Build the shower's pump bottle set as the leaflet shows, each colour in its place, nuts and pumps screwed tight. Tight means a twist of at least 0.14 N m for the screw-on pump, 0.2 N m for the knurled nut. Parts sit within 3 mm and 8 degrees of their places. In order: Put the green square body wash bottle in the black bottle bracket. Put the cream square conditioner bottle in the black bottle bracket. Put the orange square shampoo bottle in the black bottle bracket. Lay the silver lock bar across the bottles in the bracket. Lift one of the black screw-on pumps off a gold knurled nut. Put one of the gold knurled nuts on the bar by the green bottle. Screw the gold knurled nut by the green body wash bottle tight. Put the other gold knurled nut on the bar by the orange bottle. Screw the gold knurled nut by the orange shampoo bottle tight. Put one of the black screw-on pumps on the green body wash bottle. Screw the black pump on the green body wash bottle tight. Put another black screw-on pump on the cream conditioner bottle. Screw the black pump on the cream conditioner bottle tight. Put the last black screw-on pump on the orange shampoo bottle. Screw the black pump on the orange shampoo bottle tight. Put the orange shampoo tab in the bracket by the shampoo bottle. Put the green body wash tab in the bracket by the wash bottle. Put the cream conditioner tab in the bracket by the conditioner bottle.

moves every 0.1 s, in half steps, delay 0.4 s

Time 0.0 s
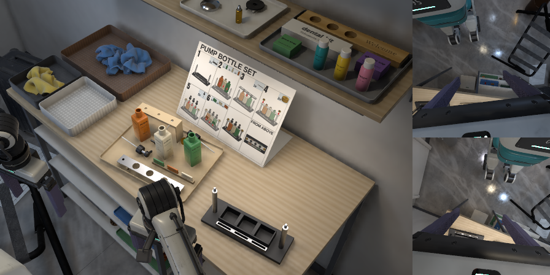C547 R475733371500600500409500542128e503701310 L391732412501600500409501542128e328700393

hold
R500496500 L500496500
R500488500e500488500 L500488500e500488500
R500476500e500474500 L500476500e498474500
R500464500e500464500 L500464500e498464500
R500456500e498460500 L500456500e502460500
R500450500e496458502 L500450500e504458498
R500454500e498458502 L500456500e502458498
R500460500e500460500 L500460500e500460500
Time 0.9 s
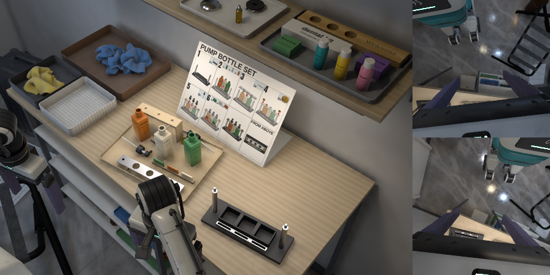C547 R475728371500600500409500542128e502696310 L391727412501600500409501542128e328695393

R500464500e500460500 L500462500e500462500
R500462500e500462500 L500460500e500462500
R500462500e500462500 L500462500e500462500
R500462500e500462500 L500462500e500462500
R500464500e502462500 L500464500e498462500
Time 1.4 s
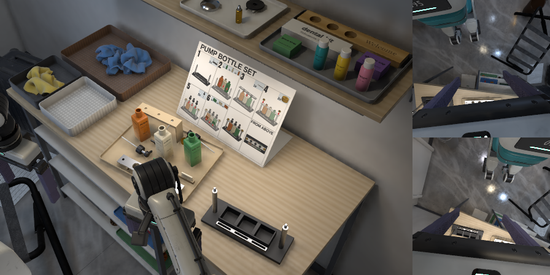C547 R475716371500600500409500542128e502684310 L391715412501600500409501542128e328683393

R500460500e500460500 L500460500e500460500
R500460500e500460500 L500460500e500460500
R500460500e500460500 L500460500e500460500
R500462500e500460500 L500462500e500460500
R500462500e502462500 L500462500e500462500
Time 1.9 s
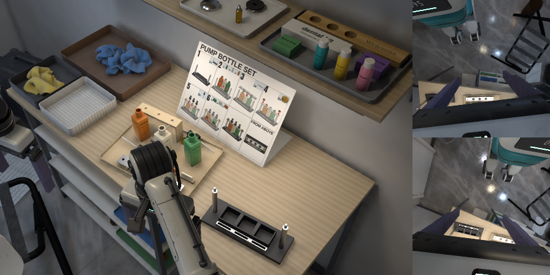C547 R475705371500600500409500542128e502674310 L391704412501600500409501542128e328672393

R500462500e502462500 L500462500e500462500
R500468500e504462498 L500468500e496464502
R500478500e506468496 L500478500e494470504
R500490500 Le496484502
hold
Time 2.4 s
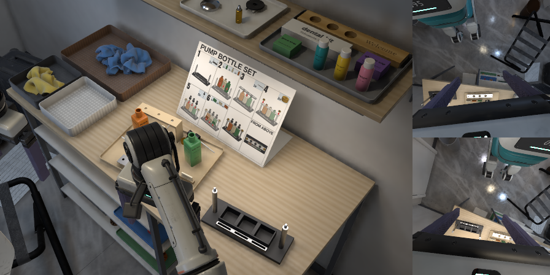C547 R475695371500600500409500542128e502665310 L391694412501600500409501542128e328663393

hold
hold
hold
L500498500
B505500494
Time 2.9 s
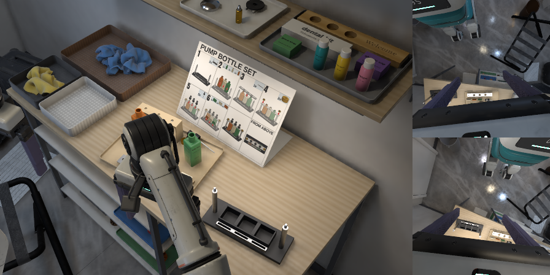C547 R475691371500600500409501542128e503658310 L391690412501600500409501542128e327657393

B515500483
B527499469
R506504504 B538498456
L506502504 B548498446
R504500500 B555497438
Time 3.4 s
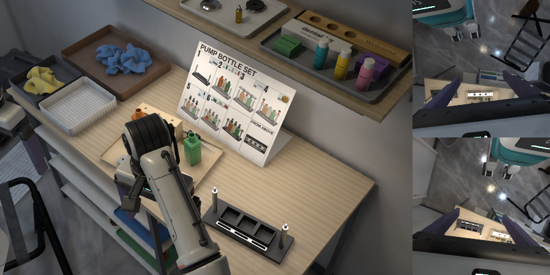C547 R478690371501600500410501544128e504658309 L394689413502600500410501544128e331657397

B559496432
L504500500 B562496429
B562496429
B558496432
R500500498 B553497438
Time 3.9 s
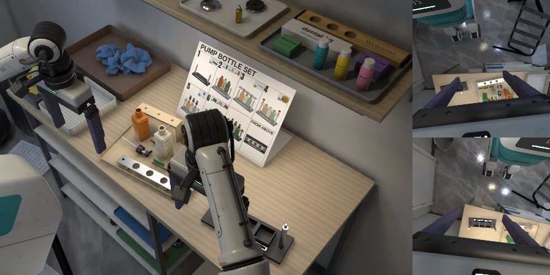C547 R505691374501600500422501563128e517659308 L433690434501600500422501563128e367657431

B546498446
B537498457
B526499470
R496498500 L494498498 B514500484
L492498500
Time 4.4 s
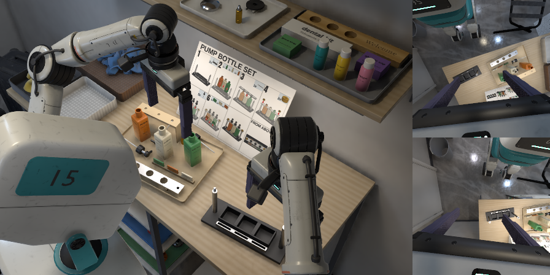C547 R535691370500600500439500579128e529659303 L478690445501600499439501579128e409657455

hold
hold
hold
hold
hold
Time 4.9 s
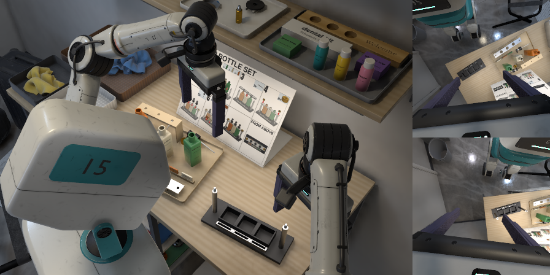C547 R544691367500600500445500583128e535659300 L493690446501600499445501584128e430657464

hold
hold
L494536532500476500492e471504511
L487574563500452500480e453516528
L482590577500442500500e452532538
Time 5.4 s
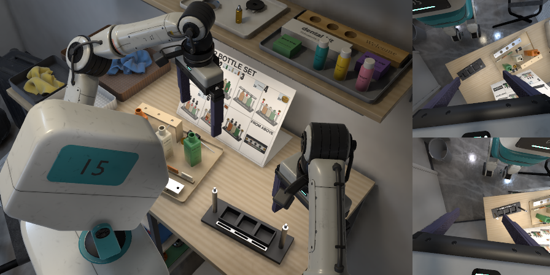C547 R544691367500600500445501583128e535659301 L493690446501600499445501584128e429657463

L484594577500438500472e460538538
L488596578500436500500e464540536
L488598578500436500483e468540533
L484600575500438500500e469542529
L482600575500438500488e471542527
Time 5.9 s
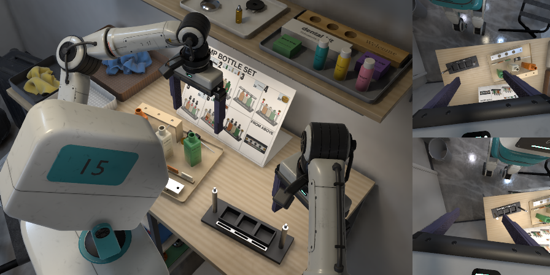C547 R544691368500600500445500583128e535659301 L490708462501600500415501553109e419663471

L484596575500436500500e477540523
L486594577502436500492e485550525
L486592575502438500500e489560527
L487588571502440500500e491558524
L489578564502448498500e493542516
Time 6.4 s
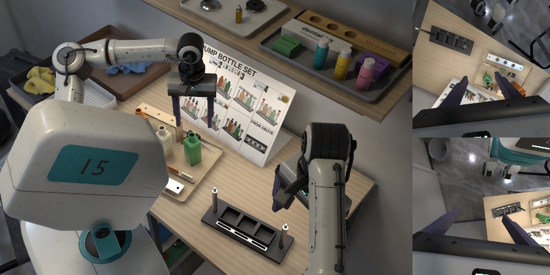C547 R544691367500600500445500583128e535659300 L486734480501600500400501500080e413672478

L492564552502460498500e497536512
L494548532500474500500e498530508
L497536516500488500500e498522506
L498532506
L500530498
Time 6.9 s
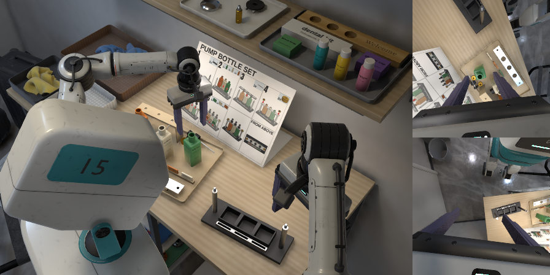C547 R544691367500600500445500583128e535658300 L483759501500600501417501445072e411688485

L500520498
L500508500
L500502500
hold
hold
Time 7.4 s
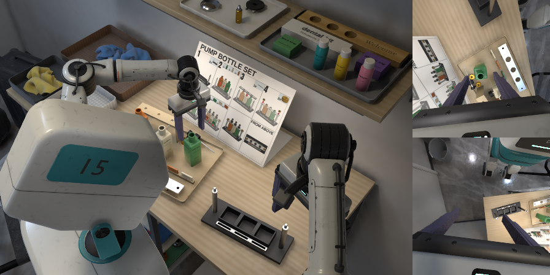C547 R544691367500600500445500583128e535658300 L483768503500600501420501440072e411692486

hold
hold
L500534500500498500500
L500566502500496500500
L500568502
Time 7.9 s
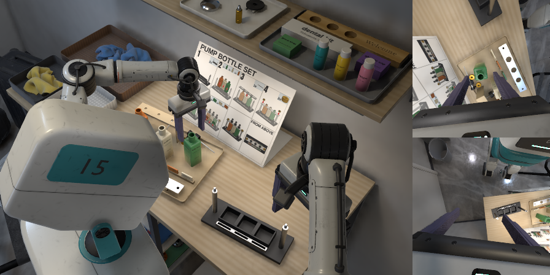C547 R544691367500600500445500583128e535658300 L483768503500600501420501440072e411693486

L502554500
L502534500502500498500
L500516502
hold
hold
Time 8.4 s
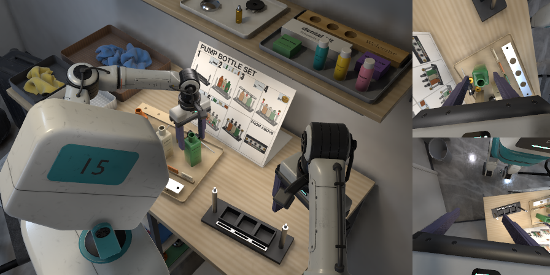C547 R544691368500600500445500583128e535658300 L483782503500600501421500439072e412697487

L500500498500500500464
hold
hold
hold
hold
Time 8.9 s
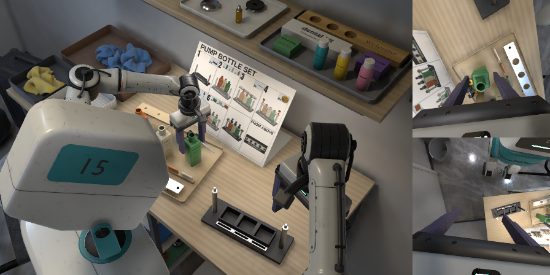C547 R544691367500600500445500583128e535658300 L483784503501600502421502439072e412698487

hold
hold
hold
L519478475500496500500
L541458448500494500500e528470493
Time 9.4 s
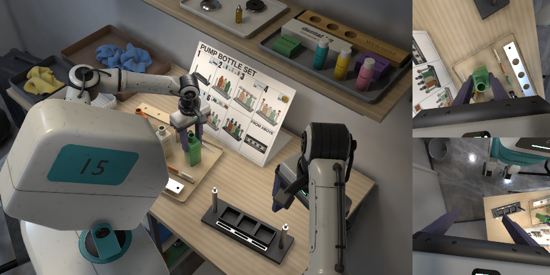C547 R544691367500600500445500583128e535658300 L483784503501600502421502439045e412698487

L562456423500490500500
L577464408498488500500
L577470400500488500500
L569474397500486500500
L569470401498486500500e573474473
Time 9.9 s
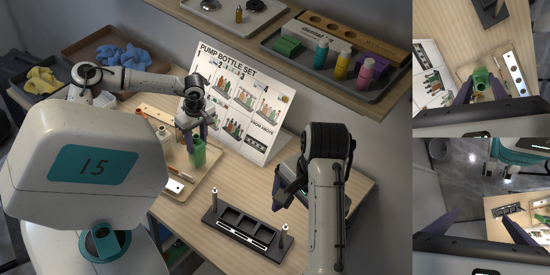C547 R544691367500600500445501583128e535659301 L491777492501600502424502435045e418693486

L573468401498488498500e578470466
L573470399500488498500e578474460
L569470395500488500500e576478454
L571472397498486500500e579482446
L575472399498486498500
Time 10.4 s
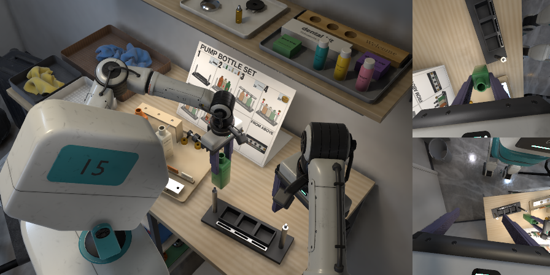C547 R544691367500600500445501583128e535658301 L511769464500600502433501426045e439686478

L575474407500488498500
L570478417500490498500
L553490436500492498500
L532502457500494498500
L515514481
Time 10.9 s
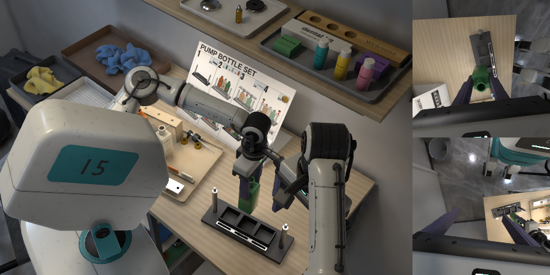C547 R544691367500600500445501583128e535658301 L531761436500600502443501418045e462682462

L504522496
L500518500
L500508500
L500502502
hold
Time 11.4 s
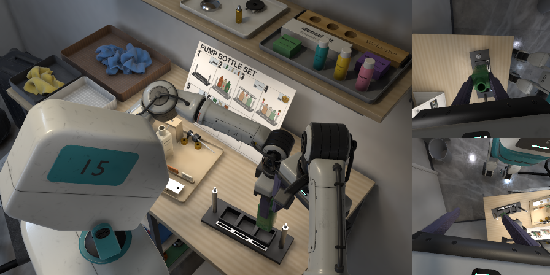C547 R544691367500600500445501583128e535658301 L539762425501600502447502415045e470684453

hold
L500500500
hold
hold
L502528500500500502500
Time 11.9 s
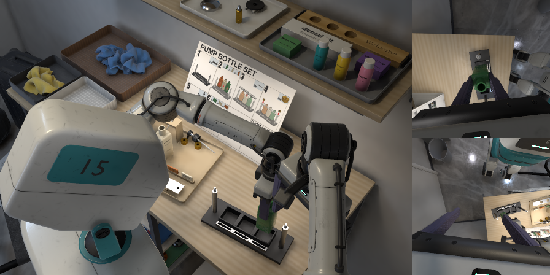C547 R544691367500600500445500583128e535659301 L539763425501600502447502415045e470684454

L504554500
L504552498
L502538498
L500530500
L500528502
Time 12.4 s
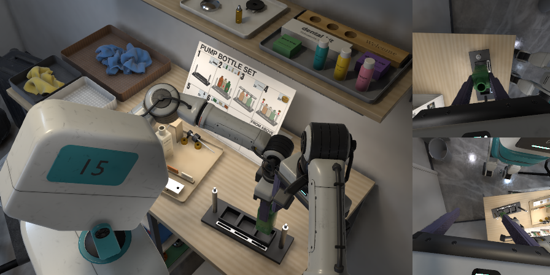C547 R544691367500600500445500583128e535659301 L540768425500600502447501415045e471686453

L498530500
L498528500e504506498
L500516500
hold
L500500500
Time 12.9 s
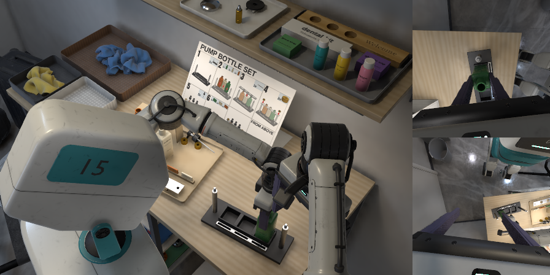C547 R544691367500600500445500583128e535659301 L540779425500600501447501415045e473692454

hold
L500500500500500500517
hold
hold
hold
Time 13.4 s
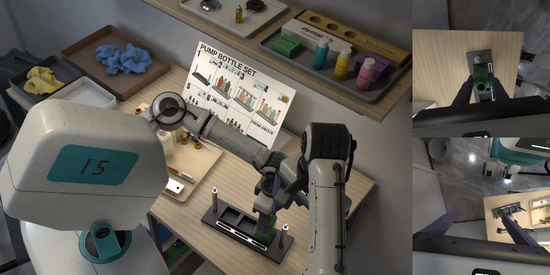C547 R544691367500600500445500583128e535658300 L540781425500600502447501415045e474692453

hold
hold
L494452500
L486408505500498500500
L462408534500484500500
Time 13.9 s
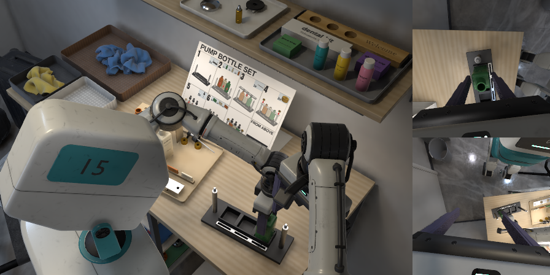C547 R544691367500600500445500583128e535658300 L540781425500600502447501415062e474692453

L437434563500468502505
L420464584500460500500
L407490596500456500500e405476566
L405502598500456502500e401486559
L407504596500456502500e401494551
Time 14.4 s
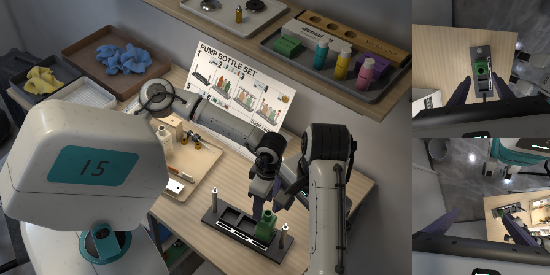C547 R544691367500600500445500583128e535659300 L532763432500600502458502409062e463682460

L405506596500454502500e398502545
L403506597500456502500e396514541
L403504599500456502500e394532539
L403504599500456502505e394540531
L405504600500456502500e401546521
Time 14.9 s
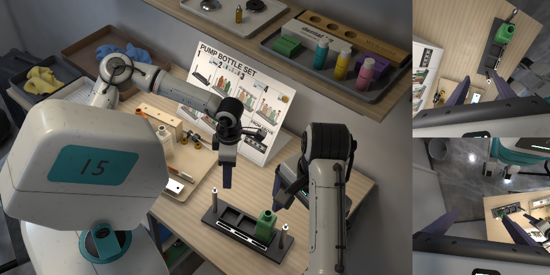C547 R544691367500600500445500583128e535659301 L507762459500600501499501400067e435678477

L407502598502456502500e409544512
L409500596502454502500
L411498592500456502500e430544501
L416496588500458502500
L424496580502462502500
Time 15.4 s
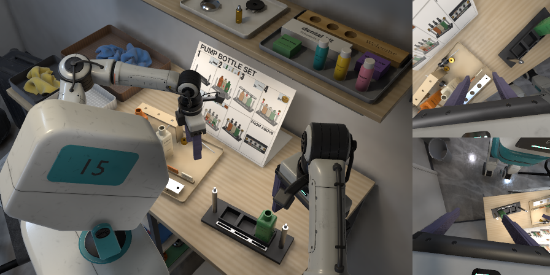C547 R544691367500600500445500583128e535659300 L484763484500600500536500407072e411687484

L447502558502474502500
L470512535502486502500
L487524515502494502500
L496530506
L498522502
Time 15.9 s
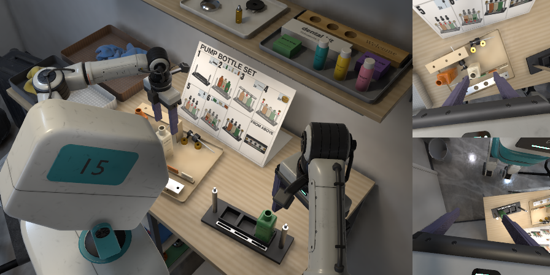C547 R544691367500600500445500583128e535658300 L461762509500600500570500429072e389699484

L500512502
hold
hold
hold
hold
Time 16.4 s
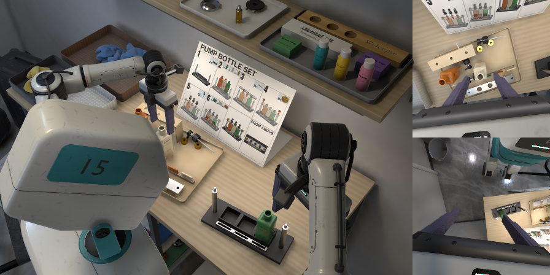C547 R544691367500600500445500583128e535658300 L459768511499600501572501431072e389700484

hold
L494532500500502500500
L490562500
L492566500498502500500
L498554500
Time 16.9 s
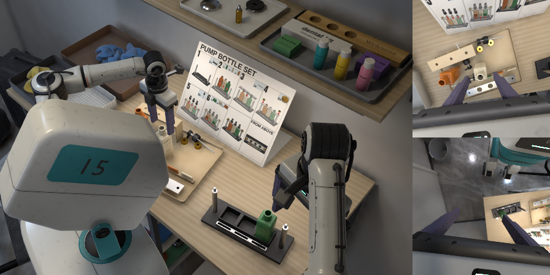C547 R544691367500600500445500583128e535658300 L459768511499600501572502431072e389700484

L502534500500500500500
L502512500
L500502500
hold
L500500500500500500464
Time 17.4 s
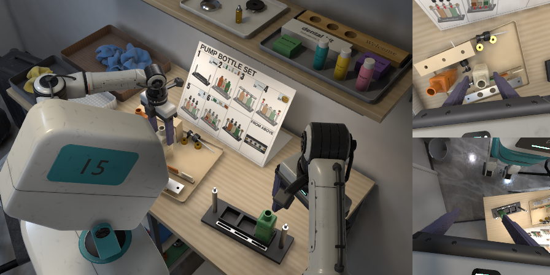C547 R544691367500600500445500583128e535658300 L458783511498600500571501430072e389704484

hold
hold
hold
hold
hold
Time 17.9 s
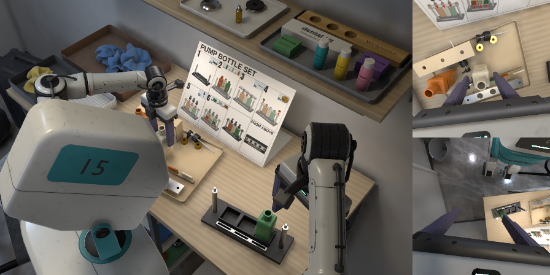C547 R544691367500600500445500583128e535658300 L458783511499600500571501430072e389704484

hold
hold
L510462490500506500500
L523428475500514500500
L545430446500528500500
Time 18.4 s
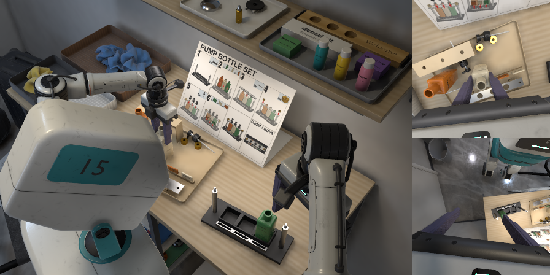C547 R544691367500600500445500583128e535658300 L458783511498600500571501430045e389704484

L566446423500538500500
L576456416500542502500
L580460414498544500500
L580458414498544500500e572460501
L578456416498544500500e576456496
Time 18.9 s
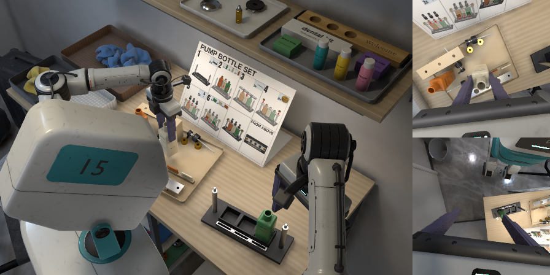C547 R544691367500600500445501583128e535658301 L468769500499600501556502417045e393699485

L578452416498544498500
L578450416498544498500
L580452412500544500500
L583454406500544500500
L581452406500542498500e592464462
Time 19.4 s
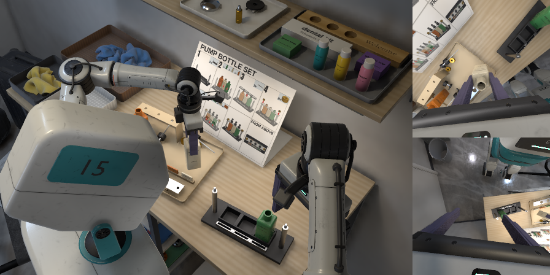C547 R544691367500600500445501583128e535659301 L489756476499600501516501401045e415689485

L580452412498542498500e590466454
L580460420498546498500
L576476428498546498500
L555492447500536498500
L534512466500524498500
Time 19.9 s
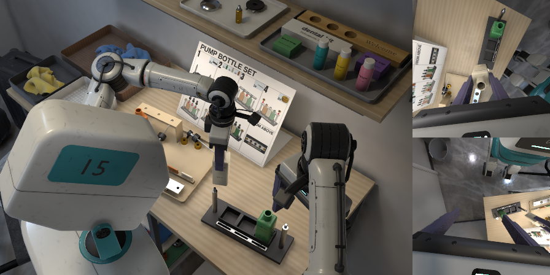C547 R544691367500600500445501583128e535658301 L511743450499600502474501403045e441679475

L525550471500512498500
L523584471
L513582481
L504562494
L500546502
